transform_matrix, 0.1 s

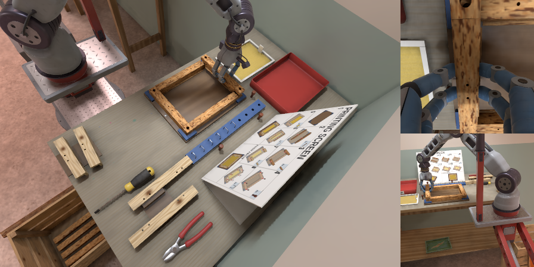R 705 482 877, 0 0 -100, 1 -100 0, 23, tips 19 -19 145, 18 20 146, -18 20 146, -18 -19 146. Base. Camera 1036 -15 1505, -27 35 -90, 65 75 10
matrix: 1.000 0.008 -0.001 0.705 0.008 -1.000 0.004 0.482 0.000 -0.004 -1.000 0.877; gripper: 0.023; thumb: 0.019 -0.019 0.145; index: 0.018 0.020 0.146; middle: -0.018 0.020 0.146; ring: -0.018 -0.019 0.146
base: 0.000 0.000 0.000

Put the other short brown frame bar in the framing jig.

matrix: 1.000 0.008 -0.001 0.705 0.008 -1.000 0.004 0.482 -0.001 -0.004 -1.000 0.875; gripper: 0.008; thumb: 0.019 0.013 0.128; index: 0.018 -0.025 0.116; middle: -0.018 -0.026 0.116; ring: -0.018 0.027 0.116
